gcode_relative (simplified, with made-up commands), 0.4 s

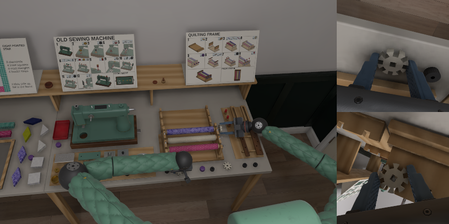R 808 -157 89, 27 87 -41, -83 0 -55, 44. L 600 120 14, 21 0 -98, 0 100 0, 44. Base. Camera -58 310 1391, 61 -10 -78, -11 -99 4

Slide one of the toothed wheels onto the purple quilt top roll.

T1 G91 G1 X-1.0 Y1.6 Z1.9 A0.0 B0.0 C0.0 S34.2
T2 G91 G1 X-0.3 Y0.4 Z-0.5 A0.0 B0.0 C0.0 S59.1
